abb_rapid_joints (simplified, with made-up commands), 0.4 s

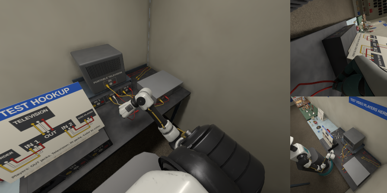R joints 6 20 126 61 -92 -86, 430 -168 115, 55 11 -83, -20 98 0, 0, tips 15 43 125, 17 52 126, 7 45 63, -10 43 56, -22 42 51. Torso joints 366. Base. Head -38 45. Camera 67 -54 668, 53 -43 -73, -62 -79 1
MoveAbsJ [6.2,20.4,125.8,60.9,-91.7,-85.5], v10, fine, tool0;
g_MoveTo 0.0;
Set_thumb [15.1,42.9,125.4];
Set_index [16.7,51.9,125.8];
Set_middle [6.6,45.2,62.6];
Set_ring [-10.4,43.3,55.7];
Set_little [-21.8,41.8,51.2];
Set_torso [366.1];
Set_base [0.0,0.0,0.0];
Set_head [-38.2,45.2];

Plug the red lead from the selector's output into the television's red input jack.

MoveAbsJ [4.2,22.2,126.3,62.3,-89.7,-86.3], v30, fine, tool0;
Set_thumb [16.8,63.0,117.7];
Set_index [20.4,31.3,116.7];
Set_middle [6.6,44.9,63.2];
Set_ring [-10.7,43.7,55.4];
Set_little [-21.1,40.9,51.6];
